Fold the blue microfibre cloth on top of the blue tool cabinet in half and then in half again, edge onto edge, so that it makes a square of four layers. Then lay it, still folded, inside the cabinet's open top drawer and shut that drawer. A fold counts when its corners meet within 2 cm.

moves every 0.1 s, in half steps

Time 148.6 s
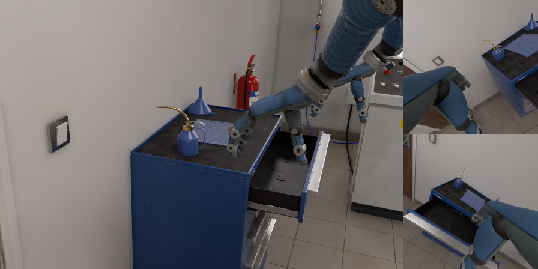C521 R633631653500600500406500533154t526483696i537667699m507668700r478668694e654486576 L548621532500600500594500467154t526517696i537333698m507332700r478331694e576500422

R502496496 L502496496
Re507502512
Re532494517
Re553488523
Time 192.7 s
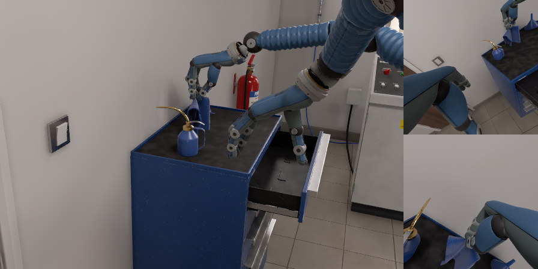C521 R495625680474596510410472533000t526562698i538584701m507582699r478581694e642550622 L548621532500600500594500467154t526517696i537333698m507332700r478331694e576500422

hold
hold
hold
hold
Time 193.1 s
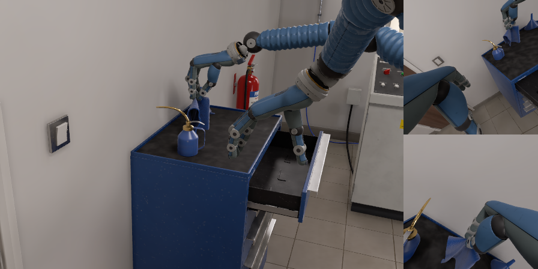C521 R495625680474596510410472533000t526562698i538584701m507582699r478581694e642550622 L548621532500600500594500467154t526517696i537333698m507332700r478331694e576500422

hold
hold
hold
hold
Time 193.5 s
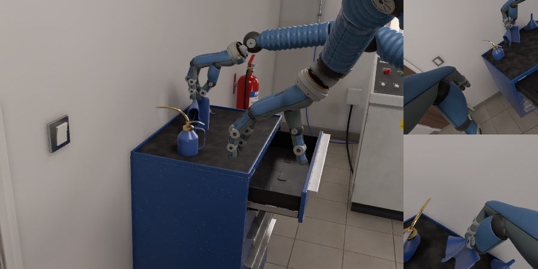C521 R495625680474596510410472533000t526562698i538584701m507582699r478581694e642550622 L548621532500600500594500467154t526517696i537333698m507332700r478331694e576500422

hold
hold
hold
hold
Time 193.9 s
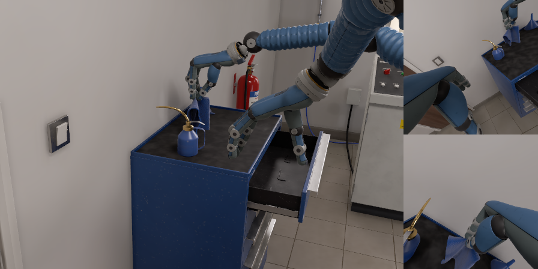C521 R495625680474596510410472533000t526562698i538584701m507582699r478581694e642550622 L548621532500600500594500467154t526517696i537333698m507332700r478331694e576500422

hold
hold
hold
hold
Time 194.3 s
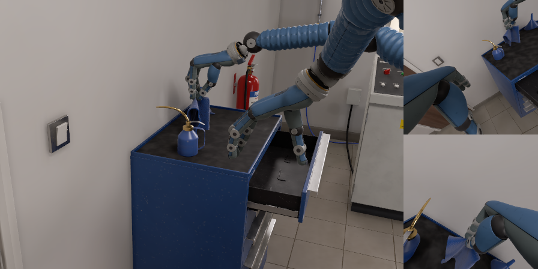C521 R495625680474596510410472533000t526562698i538584701m507582699r478581694e642550622 L548621532500600500594500467154t526517696i537333698m507332700r478331694e576500422

hold
hold
hold
hold
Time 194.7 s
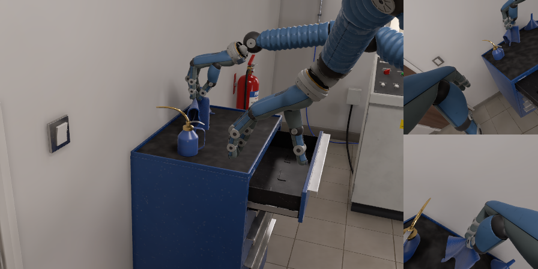C521 R495625680474596510410472533000t526562698i538584701m507582699r478581694e642550622 L548621532500600500594500467154t526517696i537333698m507332700r478331694e576500422

hold
hold
hold
hold
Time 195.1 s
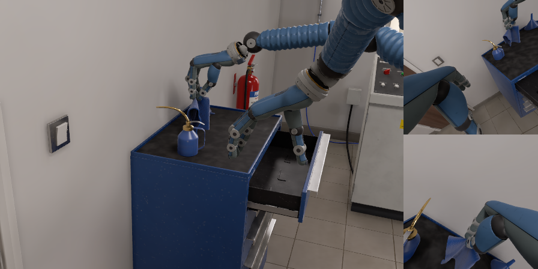C521 R495625680474596510410472533000t526562698i538584701m507582699r478581694e642550622 L548621532500600500594500467154t526517696i537333698m507332700r478331694e576500422

hold
hold
hold
hold
